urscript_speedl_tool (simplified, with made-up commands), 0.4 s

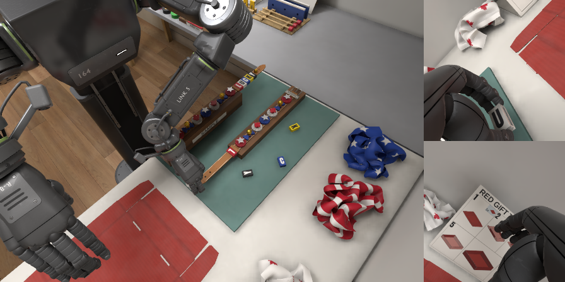R -199 322 91, 0 100 0, 67 0 -74, 81, tips 13 -10 103, 18 89 104, 3 89 105, -11 90 102, -24 88 86. L -118 656 293, 1 100 1, -69 0 72, 27, tips 12 -20 105, 20 -59 105, 5 -59 105, -8 -35 47, -18 -35 43. Base. Camera 723, -8 83 55, 100 9 0

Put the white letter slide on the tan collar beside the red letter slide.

right: speedl(in_tool([0.000, 0.000, 0.000, 0.00, 0.00, 0.00]), a=5)
right: rq_move(0)
right: set_thumb([0.000, 0.000, 0.000])
right: set_index([0.000, 0.000, 0.000])
right: set_middle([0.000, 0.000, 0.000])
right: set_ring([0.000, 0.000, 0.000])
right: set_little([0.000, 0.000, 0.000])
left: speedl(in_tool([0.001, 0.001, 0.027, 0.00, 0.00, 0.00]), a=5)
left: rq_move(216)
left: set_thumb([0.000, 0.000, 0.000])
left: set_index([0.000, 0.000, 0.000])
left: set_middle([0.000, 0.000, 0.000])
left: set_ring([0.000, 0.000, 0.000])
left: set_little([0.000, 0.000, 0.000])
set_base([0.000, 0.000, 0.000])
